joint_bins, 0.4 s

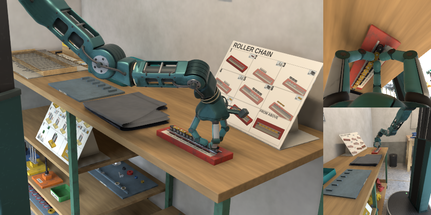R joints 80 45 50 34 -74 120, 241 -549 32, 0 0 -100, -92 39 0, 13, tips 0 -16 135, 13 7 136, -13 7 136. Torso joints 695. Base. Camera -835 -966 551, 83 45 -33, 49 -87 3

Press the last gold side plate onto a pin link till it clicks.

128 127 129 128 127 128 53 128 120 129 136 132 129 121 133 129 128 128 128 128
